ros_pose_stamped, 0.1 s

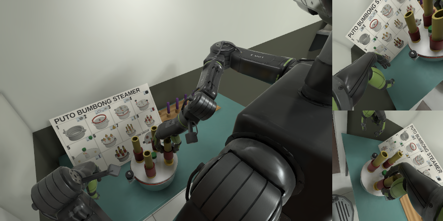R 316 116 985, 0 -1 -100, 80 60 0, 30, tips 15 24 125, 23 69 125, 6 70 125, -10 43 56, -22 42 51. L 369 369 972, 0 0 -100, -93 36 0, 41, tips 15 -19 124, 23 -75 125, 6 -75 125, -10 -40 66, -22 -39 60. Base. Camera 11 356 1470, 61 -49 -62, -66 -75 -6
right_pose: {position: {x: 0.3156, y: 0.1156, z: 0.9846}, orientation: {x: 0.446, y: 0.895, z: -0.002, w: 0.002}}
right_gripper: {position: 0.0298}
right_thumb: {thumb_x: 0.0146, thumb_y: 0.0243, thumb_z: 0.1245}
right_index: {index_x: 0.0233, index_y: 0.0686, index_z: 0.1250}
right_middle: {middle_x: 0.0060, middle_y: 0.0698, middle_z: 0.1252}
right_ring: {ring_x: -0.0099, ring_y: 0.0432, ring_z: 0.0559}
right_little: {little_x: -0.0218, little_y: 0.0421, little_z: 0.0507}
left_pose: {position: {x: 0.3688, y: 0.3691, z: 0.9720}, orientation: {x: -0.568, y: 0.823, z: 0.000, w: 0.001}}
left_gripper: {position: 0.0406}
left_thumb: {thumb_x: 0.0151, thumb_y: -0.0193, thumb_z: 0.1240}
left_index: {index_x: 0.0234, index_y: -0.0747, index_z: 0.1253}
left_middle: {middle_x: 0.0065, middle_y: -0.0750, middle_z: 0.1250}
left_ring: {ring_x: -0.0097, ring_y: -0.0400, ring_z: 0.0665}
left_little: {little_x: -0.0215, little_y: -0.0394, little_z: 0.0600}
base: {forward: 0.0000, left: 0.0000, turn_left: 0.000}

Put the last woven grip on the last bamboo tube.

right_pose: {position: {x: 0.3155, y: 0.1155, z: 0.9793}, orientation: {x: 0.447, y: 0.895, z: -0.002, w: 0.002}}
right_gripper: {position: 0.0150}
right_thumb: {thumb_x: 0.0153, thumb_y: 0.0335, thumb_z: 0.1230}
right_index: {index_x: 0.0228, index_y: 0.0646, index_z: 0.1241}
right_middle: {middle_x: 0.0060, middle_y: 0.0640, middle_z: 0.1234}
right_ring: {ring_x: -0.0100, ring_y: 0.0435, ring_z: 0.0558}
right_little: {little_x: -0.0214, little_y: 0.0421, little_z: 0.0506}
left_pose: {position: {x: 0.3687, y: 0.3692, z: 0.9720}, orientation: {x: -0.568, y: 0.823, z: 0.001, w: 0.001}}
left_gripper: {position: 0.0408}
left_thumb: {thumb_x: 0.0152, thumb_y: -0.0191, thumb_z: 0.1241}
left_index: {index_x: 0.0234, index_y: -0.0739, index_z: 0.1248}
left_middle: {middle_x: 0.0060, middle_y: -0.0750, middle_z: 0.1251}
left_ring: {ring_x: -0.0097, ring_y: -0.0405, ring_z: 0.0661}
left_little: {little_x: -0.0214, little_y: -0.0389, little_z: 0.0597}
base: {forward: 0.0001, left: -0.0001, turn_left: 0.000}
